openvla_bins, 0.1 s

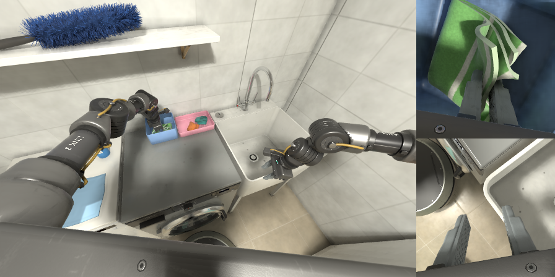R 257 150 619, -27 52 81, 8 -83 55, 40. L -307 -57 901, -1 44 90, 44 81 -40, 10. Base. Head 5 50. Camera 1007, 0 -64 -77

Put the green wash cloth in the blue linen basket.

128 128 128 128 128 128 93 128 129 128 127 129 128 19 128 128 128 128 128
